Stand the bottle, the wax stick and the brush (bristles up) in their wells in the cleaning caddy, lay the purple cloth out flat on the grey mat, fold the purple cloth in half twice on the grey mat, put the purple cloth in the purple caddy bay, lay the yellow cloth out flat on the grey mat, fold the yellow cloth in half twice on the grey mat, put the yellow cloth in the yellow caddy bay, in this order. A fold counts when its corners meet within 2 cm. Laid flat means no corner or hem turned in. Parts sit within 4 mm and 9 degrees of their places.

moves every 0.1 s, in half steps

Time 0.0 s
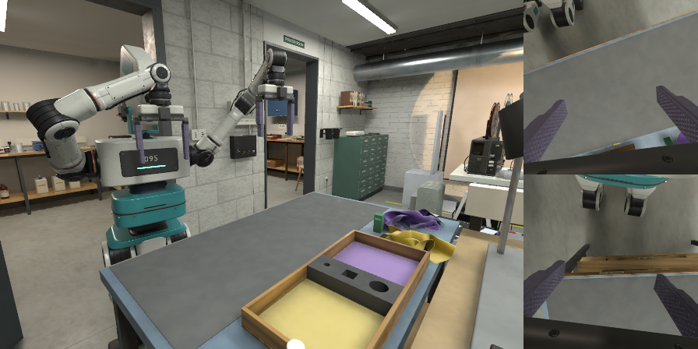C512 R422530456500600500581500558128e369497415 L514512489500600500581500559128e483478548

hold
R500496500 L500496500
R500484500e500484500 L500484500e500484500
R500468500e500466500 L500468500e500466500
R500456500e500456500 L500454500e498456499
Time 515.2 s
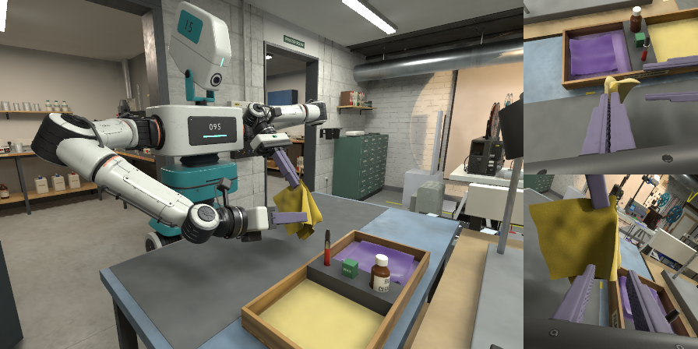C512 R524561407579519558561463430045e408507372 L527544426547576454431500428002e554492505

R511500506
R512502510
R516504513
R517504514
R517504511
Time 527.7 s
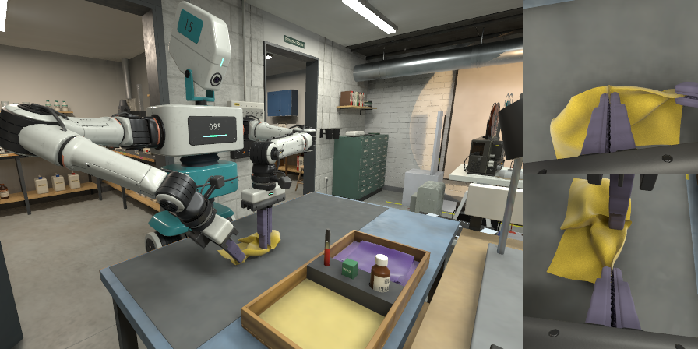C512 R487585400539579547572506431002e391502373 L503587417501600500431501428002e539515482

L500500500500500500521
hold
hold
hold
hold
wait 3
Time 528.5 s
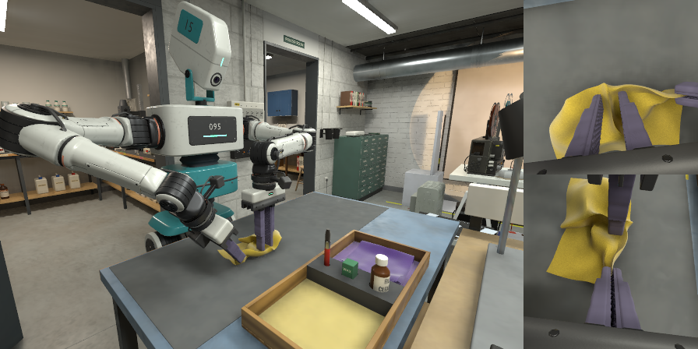C512 R487585400539579547572506431002e391502373 L503587417501600500431501428023e539515482

L500494500
L501486498
L502474501
L502464504500498500500
L508456506500492500500
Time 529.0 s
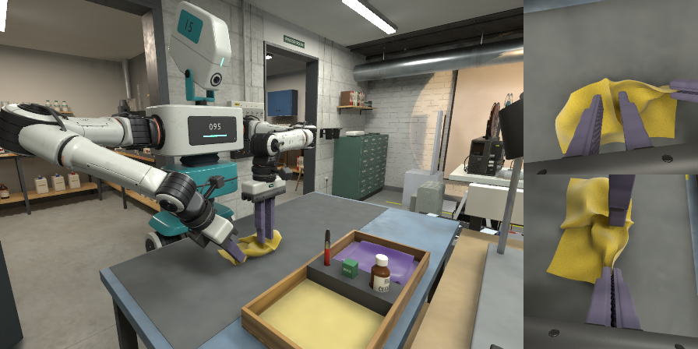C512 R487585400539579547572506431002e391502373 L503581417501600500431501427023e540512483

L516454513500484500500
L525456520500476500500
L533460526502470501500
L535464526502466501500
Re500502500 L534472528503464500500e523480529
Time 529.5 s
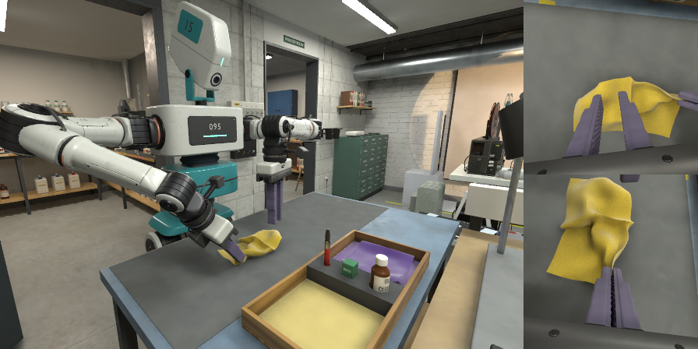C512 R487585400539579547572506431002e391502373 L510570423500600500451500413023e546507489

L531482525504464501500
L529490524506466502500
L528496520507466501500
L525500517508466499500
L522502518509464502500
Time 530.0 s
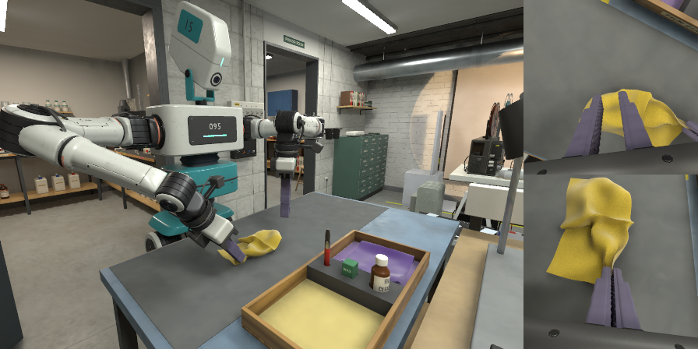C512 R487585400539579547572506431002e391502373 L518567429499600505483505402023e549505494

L520502519509464502500
L522502518507466501500
L522502518509466502500
Re500502500 L522502518509466502500e507496511
L522502518507466501500
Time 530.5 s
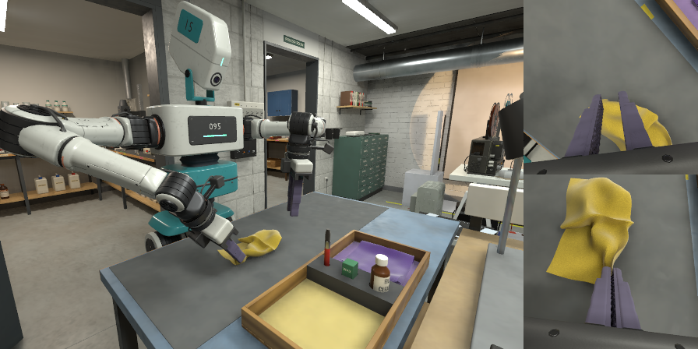C512 R487585400539579547572506431002e391503373 L525567434493599512519513403023e552506497

L522500518507464501500
L520502516509464502500
L520502516509466502500
L522502518509466502500
L523500516507466501500
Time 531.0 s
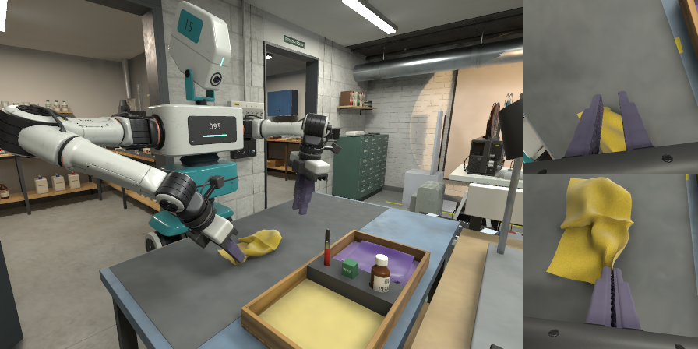C512 R487585400539579547572506431002e391503373 L531568439487598517550521416023e554507501

L521500515507466501500
L520500514507468501500
L517502511507474501500
L512502507504482501500
L506500505502490501500e503494505
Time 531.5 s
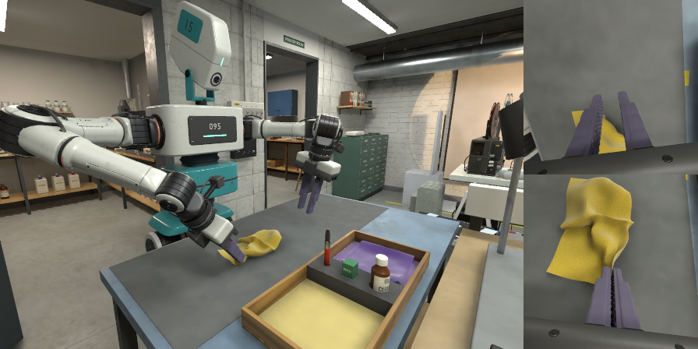C512 R487585400539579547572506431002e391503373 L536568442481597518569526432023e555507505

L502500501502496501500
L500500500
hold
hold
R502494501499500502500
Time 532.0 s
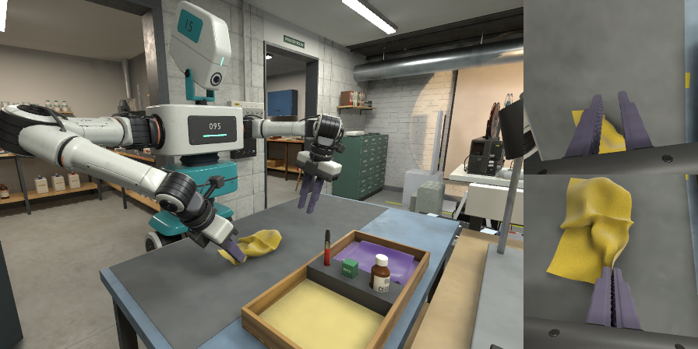C512 R487585400539579547572506431002e391503373 L536568442481596518569526433023e555507505

R503490500495500503500
R504480501491498505500
R505470504487496510500
R505460507484494513500e530450504
R508454506481494513500
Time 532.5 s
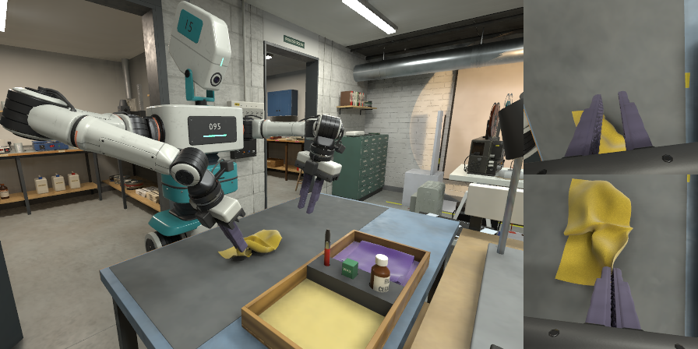C512 R488577401531587539574503433002e395495373 L536568442481596518569526433023e555507505

R508452506479494514500
R506452505479494514500
R505450504479494514500
R505450504477494515500
R505448504477494515500
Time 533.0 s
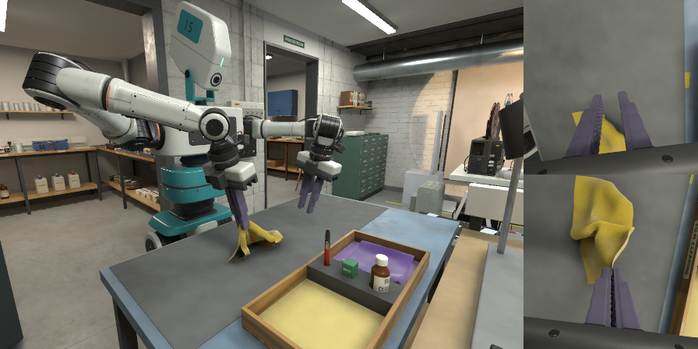C512 R490563402517596520577499437002e405480377 L536568442481596518569526433023e555507505

R503446503479494516500e541444528
R500446500477494515500
R498448496477494515500
R498448493477492515500
R498448493476492517500
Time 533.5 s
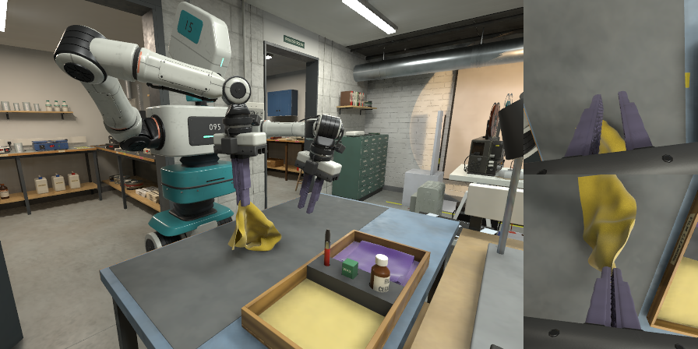C512 R489548401502600499581498442002e415466385 L536568442481596518569526433023e555507505

R499448494476494517500
R500446497476494517500e537456546
R499446494477494515500
R498448490477494515500
R494448488479494514500
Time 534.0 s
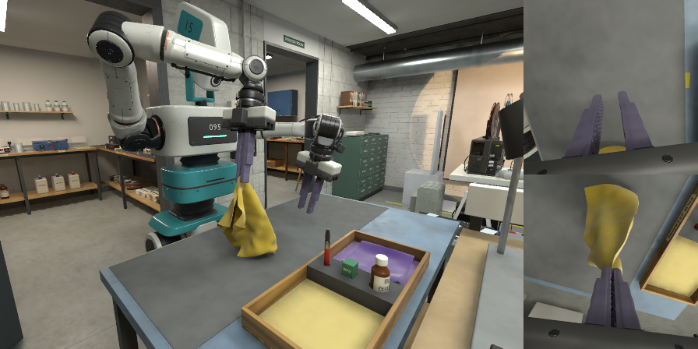C512 R489534400488597477585498447002e424456396 L536568442481596518569526433023e555507505

R490448487480494512500
R489448486481494513500
R490448484481494513500
R490448484483496512500
R489448486483496512500e506476533
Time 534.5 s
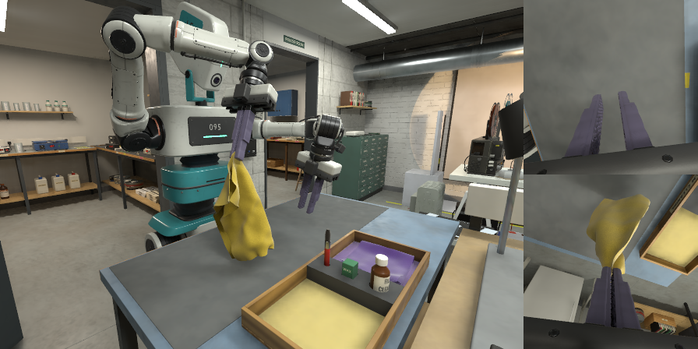C512 R486519395479589460588499452002e427450404 L536568442481596518569526433023e555507505

R490448487481496510500
R493448487481496510500
R493454487483494512500
R493462489487496510500
R494474495492498506500
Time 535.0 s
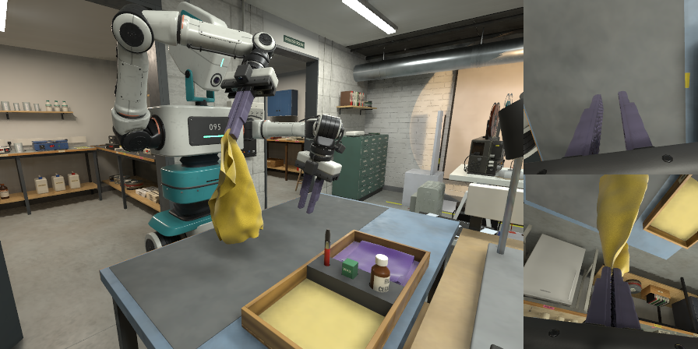C512 R484507392473581447589500455002e429445412 L536568442481596518569526433023e555507505

R497484497495498503500
R498492499
hold
hold
hold
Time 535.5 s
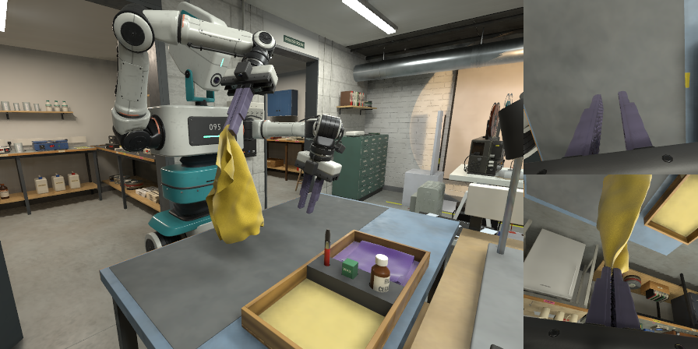C512 R483505392473579445590501456002e429445413 L536568442481596518569526433023e555507505

hold
hold
hold
hold
hold
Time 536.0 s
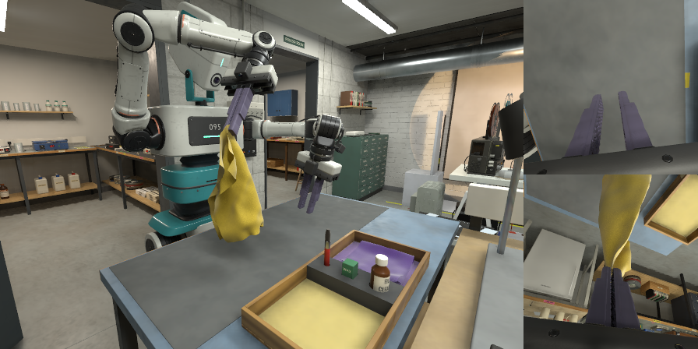C512 R483505392473579445590500456002e429445413 L536568442481596518569526433023e555507505

hold
hold
hold
hold
hold
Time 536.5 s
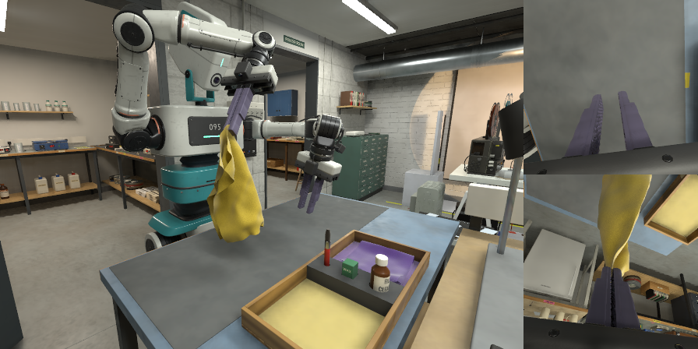C512 R483505392473579445590501456002e429445413 L536568442481596518569526433023e555507505

hold
hold
hold
hold
hold
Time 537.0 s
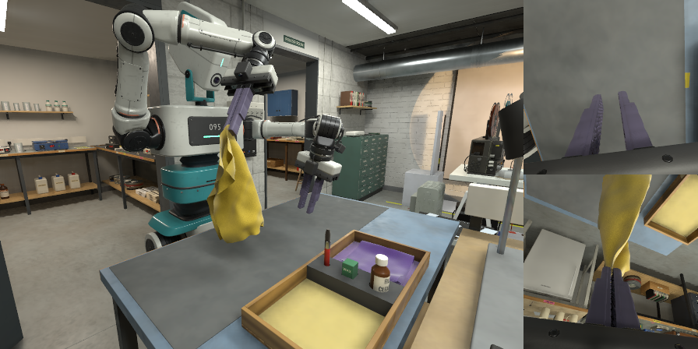C512 R483505392473579445590500456002e429445413 L536568442481596518569526433023e555507505

hold
hold
hold
hold
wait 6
L500500500497498500540
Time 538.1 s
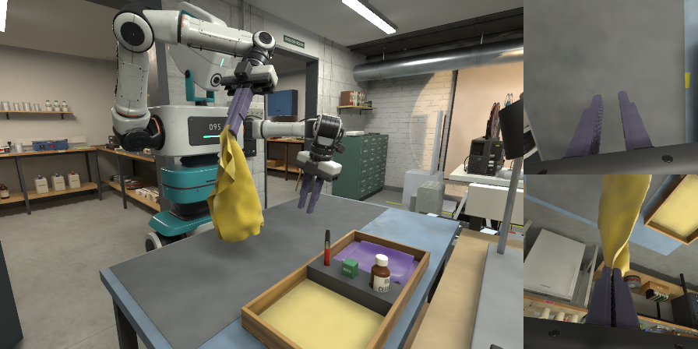C512 R483505392473579445590501456002e429445413 L536568442481596518569526433023e555507505

L500500497493498505540
L498498493488498508540
L496498489483498512540
L493498487478496518532
L493498487474496520500
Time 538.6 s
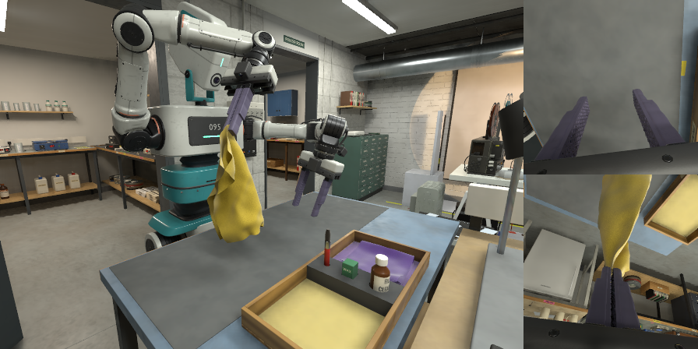C512 R483505392473579445590500456002e429445413 L535568440472596505569524431063e558510512

L494496485474496520500
L494494485474496520500e511518547
L491494485474496520500
L493494487474496520500
L494494485474496520500
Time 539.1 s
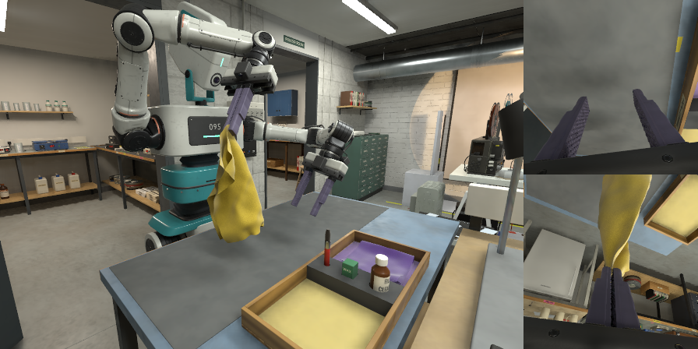C512 R483505392473579445590500456002e429445413 L533566436453585478567518428063e561516524

L494494485474496520500
L491494485474494520500
L490494484474494520500
L490494481474496520500
L488494480474496520500
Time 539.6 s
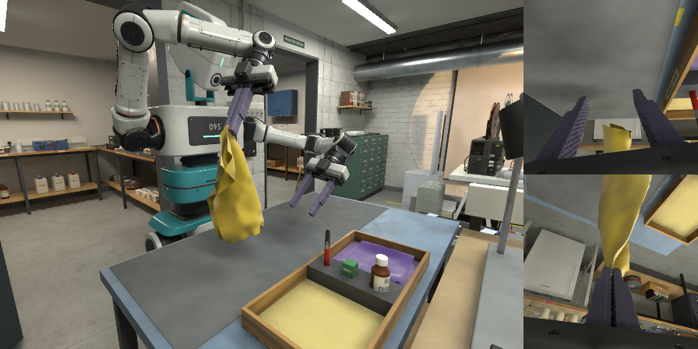C512 R483505392473579445590500456002e429445413 L530564431440567456568512427063e560525534

L488494477474496520500
L485494475474496520500e490532518
L483494476474496520500
L485494477474496520500
L486494476474496520500
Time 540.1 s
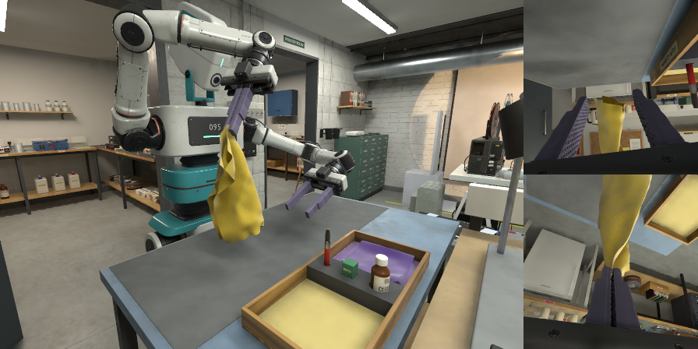C512 R483505392473579445590501456002e429445413 L526563425433544441568507427063e557535539

L486496476474494520500
L486496479472494519500
L488494480472496519500
L490494481478496518500
L493496484480496515500
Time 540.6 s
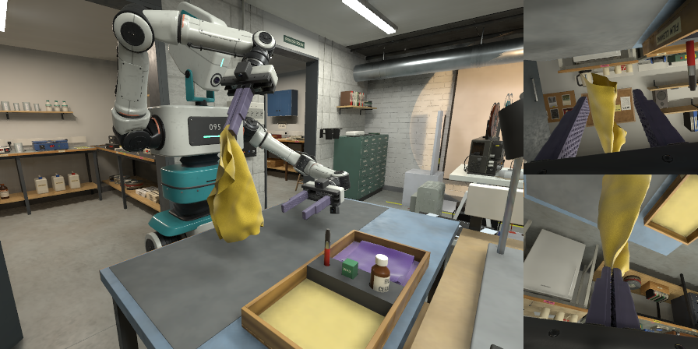C512 R483505392473579445590500456002e429445413 L523561419430514430571501429063e550548539

L493496489487496510500
L495498493492498506500e494510498
hold
L500500500
hold
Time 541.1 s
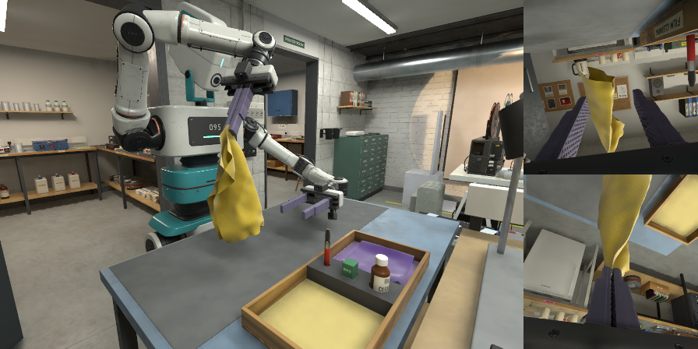C512 R483505392473579445590501456002e429445413 L522561417430507429572500430063e548552538

hold
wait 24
R500500500500498500500 L497500500
R500500500500494500500
R501500498500492500500 L497498500
R501500498500490500500 L496498499
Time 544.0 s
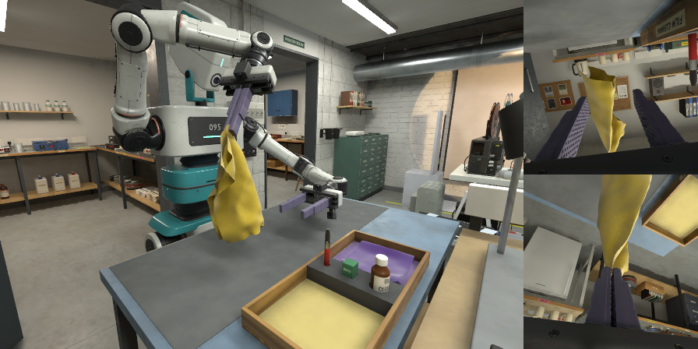C512 R483505392475579444592501460002e428445412 L521561417430507429572500430063e548551538

R501500498500488500500 L496500499
R501498498500486500500 L494500501
R501500498500484500500 L494500501
R501500498500484500500 L493500499
R501500498500484500500 L492498501
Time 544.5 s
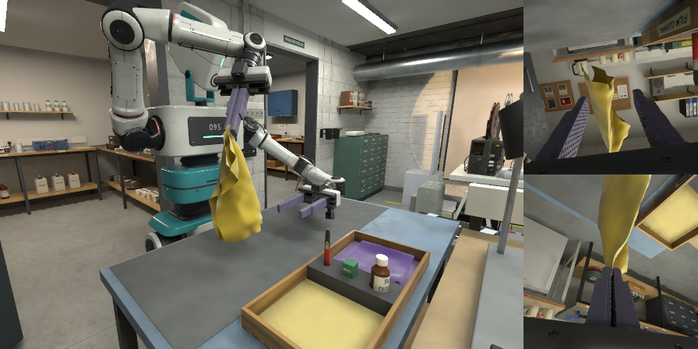C512 R484505391484579441596500474002e424444410 L520561417430507429572500430063e548552539

R501500498500486500500 L492498501
R501500498500486500500e484494497 L493500499
R504500498500484500500 L493500499
R503500500500484500500 L493500499
R503500500500484500500 L493500499
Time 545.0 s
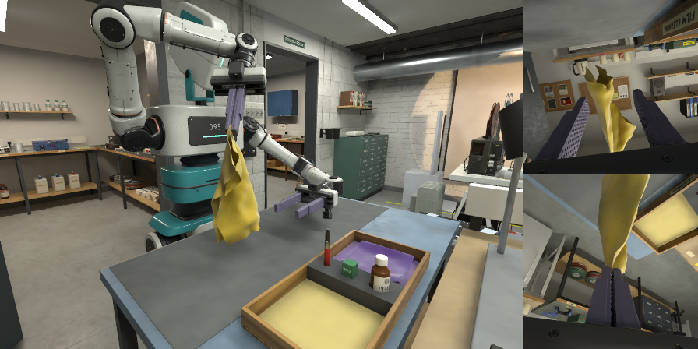C512 R484505391492579439599500488002e419444409 L518560417430507429572500430063e548552539

R501500498500484500500 L492498501
R501500498500484500500 L492498501
R501500498500484500500 L493500502
R501500498500484500500 L494500501
R501498498500484500500 L494500501
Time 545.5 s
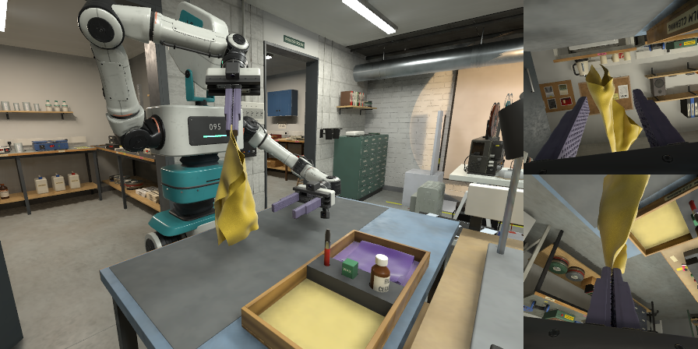C512 R485505391502579438600500504002e414444406 L516560418430507429572500430063e547552540

R503500500500484500500 L493498499
R503500500500484500500 L493498499
R501500498500484500500 L493500499
R501500498500484500500 L494500501
R501500498500486500500 L493498502
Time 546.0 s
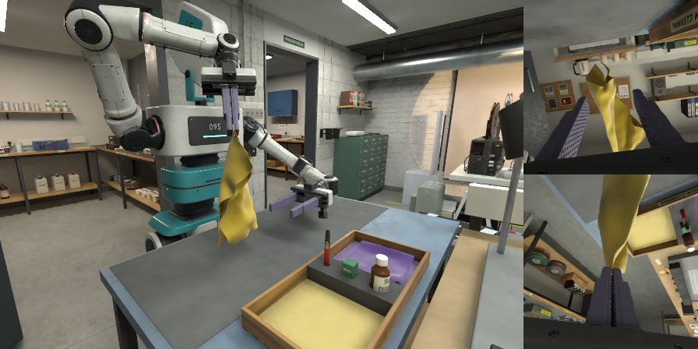C512 R485505390511579439598500519002e409446402 L514560418430507429572500430063e547552540

R501500498500488500500 L493500502
R503500500502490501500
R503500500502492501500 L497500500
R501500498500494500500 L497500500
hold
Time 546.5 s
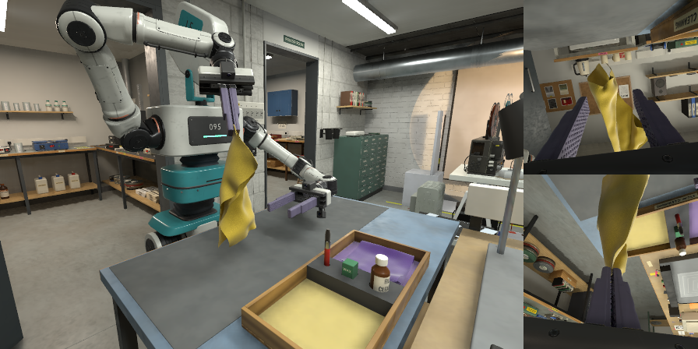C512 R486505390516579441596501527002e406447400 L513560418430507429572501430063e547553540

R500500500500498500500
hold
hold
hold
hold
L496500499500498500511
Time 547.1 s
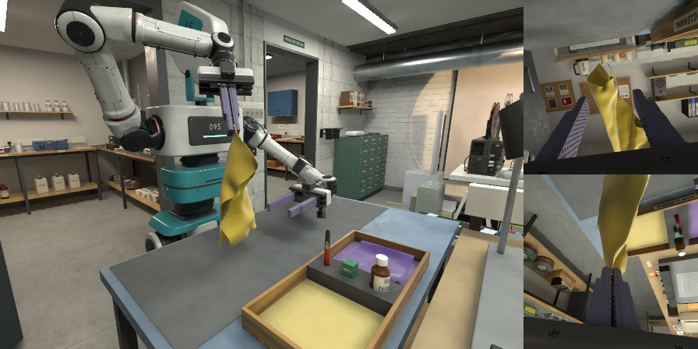C512 R486505390516579441596501527002e406447400 L513560418430507429572500430063e547553540

L490498497501496498500
L483498496505492497500
L477498494507488495500
L471500492508484494500
L466498491509482495500
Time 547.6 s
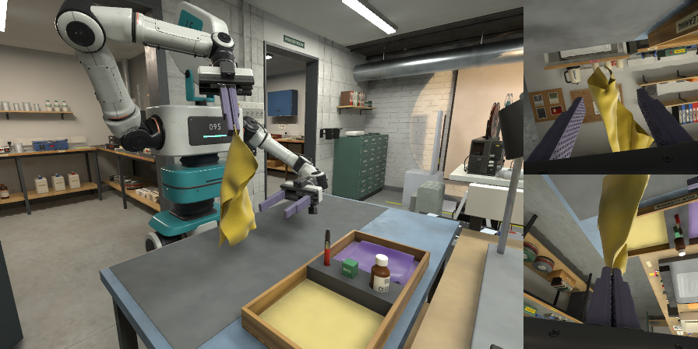C512 R486505390516579441596501527002e406447400 L507560416438513423578501437074e548550544

L466498491511480493500e527454504
L468500489509482492500
L475498490507486495500
L481498492504492498500e528444479
L479498491503494500500
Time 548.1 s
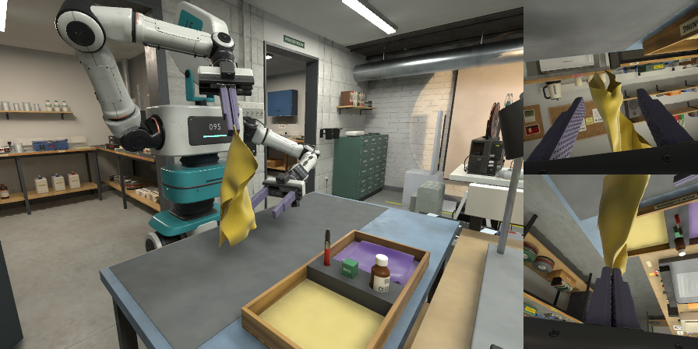C512 R486505390516579441596501527002e406447400 L499559414451521416586501449074e556536541

L484500492504494498500
L485502490503496497500
L487506484503496497500
L485512477
L487512471
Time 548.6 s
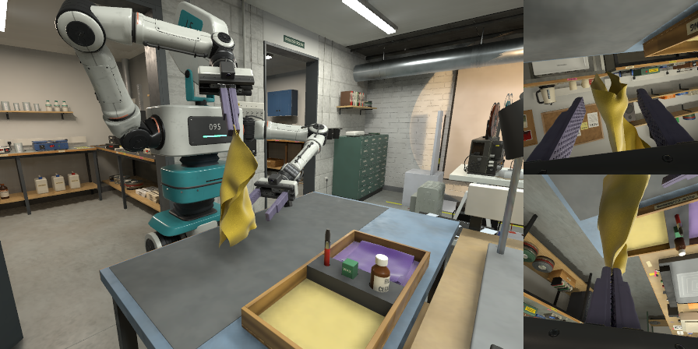C512 R486505390516579441596501527002e406447400 L495560409454523414588500453074e561514526

L486510473
L489506476
L489506478501498498500
L490506481
L494504485
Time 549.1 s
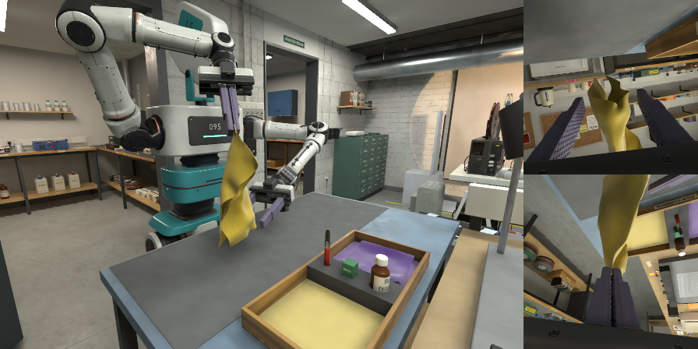C512 R486505390516579441596501527002e406447400 L491562403455524414589500454074e559512516

L498502490
hold
hold
hold
L498500499
L497500497
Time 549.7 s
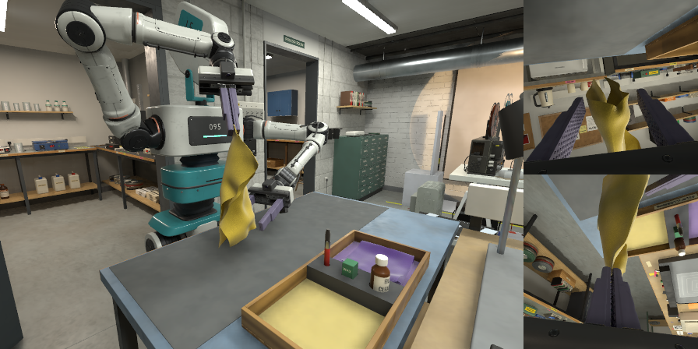C512 R486505390516579441596501527002e406447400 L491563401455524414589500454074e559512515

L495502496
L494502498
hold
L500500500
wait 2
L500500500500500500497
L500500500500500500496
L500500500500500500508
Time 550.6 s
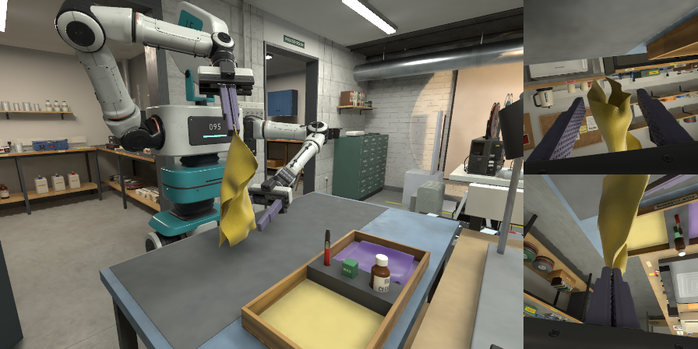C512 R486505390516579441596501527002e406447400 L490563401455524414589500454074e558512513

hold
hold
L500500500500500500497
hold
hold
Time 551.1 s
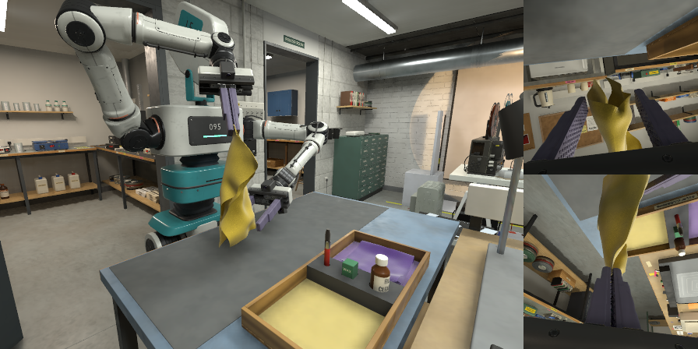C512 R486505390516579441596501527002e406447400 L490563401455524414589500454067e558512513

L500500500500500500497
hold
L500500500500500500497
hold
L500500500500500500497
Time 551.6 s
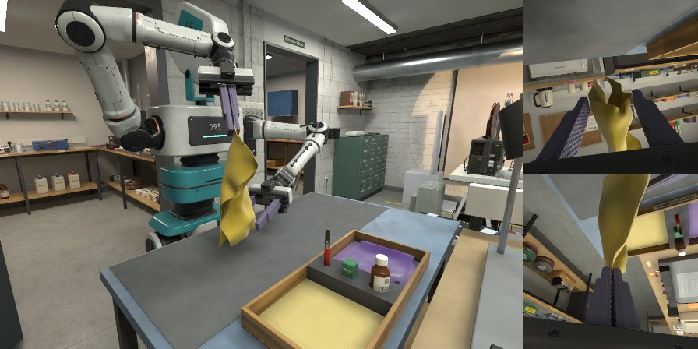C512 R486505390516579441596501527002e406447400 L490563401455524414589500454059e558512513

hold
L500500500500500500497
hold
L500500500500500500497
hold
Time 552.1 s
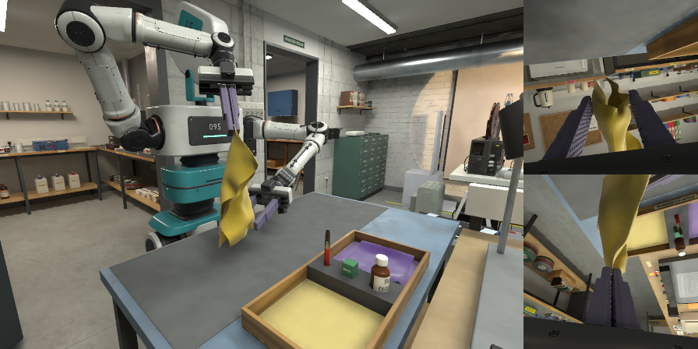C512 R486505390516579441596501527002e406447400 L490563401455524414589500454053e558512513

L500500500500500500497
hold
L500500500500500500497
hold
L500500500500500500497
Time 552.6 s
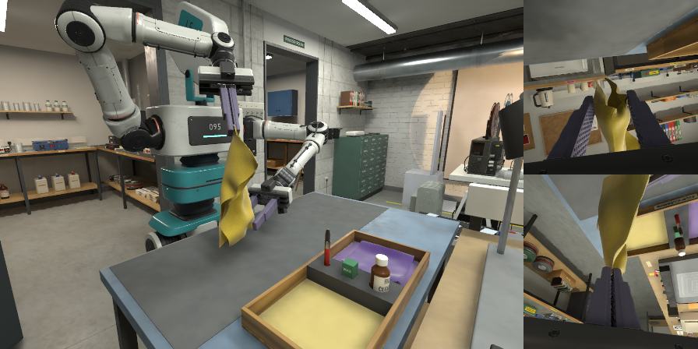C512 R486505390516579441596501527002e406447400 L490563401455524414589500454044e558512513

hold
L500500500500500500497
hold
L500500500500500500497
hold
